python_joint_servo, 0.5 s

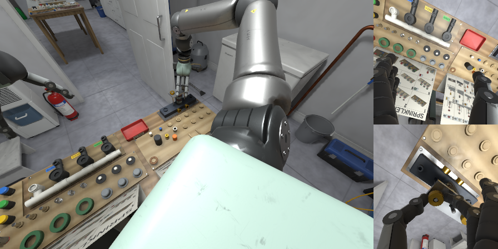R joints -36 116 14 81 -69 24 -16, 464 -614 140, 0 1 -100, -40 92 1, 21, tips 0 -20 145, 23 80 145, 0 19 146, -23 87 142. L joints 133 -14 -121 57 -83 57 -118, 557 -68 363, 0 0 -100, 0 -100 0, 126, tips 0 76 145, 23 -74 147, 0 -74 147, -23 -74 147. Torso joints 729. Camera 96 -67 620, 33 -52 -79, -84 -54 0
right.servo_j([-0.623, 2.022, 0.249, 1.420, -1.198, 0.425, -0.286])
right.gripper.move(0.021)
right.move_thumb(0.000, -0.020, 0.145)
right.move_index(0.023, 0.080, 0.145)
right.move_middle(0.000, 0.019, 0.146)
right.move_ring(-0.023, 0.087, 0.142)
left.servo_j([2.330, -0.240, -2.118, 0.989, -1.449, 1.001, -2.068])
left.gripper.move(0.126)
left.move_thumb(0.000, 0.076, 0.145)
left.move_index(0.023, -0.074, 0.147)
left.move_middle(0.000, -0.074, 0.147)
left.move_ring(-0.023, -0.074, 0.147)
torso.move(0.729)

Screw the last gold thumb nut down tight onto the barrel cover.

right.servo_j([-0.626, 2.016, 0.264, 1.423, -1.207, 0.412, -0.190])
right.gripper.move(0.006)
right.move_thumb(0.000, -0.017, 0.144)
right.move_index(0.023, 0.079, 0.145)
right.move_middle(0.000, 0.015, 0.145)
right.move_ring(-0.023, 0.088, 0.141)
